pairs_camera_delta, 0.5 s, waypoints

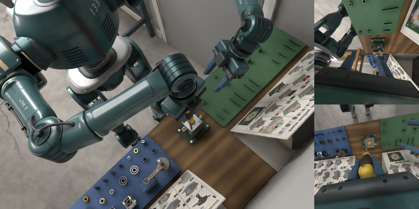R 83 20 701, 20 40 89, 67 -72 17, 33. L 174 -77 809, -38 55 74, 34 83 -45, 60. Base. Camera 888, -20 -40 -89

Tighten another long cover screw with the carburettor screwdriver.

R: position x=-2 y=+1 z=+1 rotation rx=+12.7 ry=+25.3 rz=+56.5 grip=-33 | L: position x=+0 y=+0 z=+0 | base forward=+0 left=+0 turn_left=+0.0
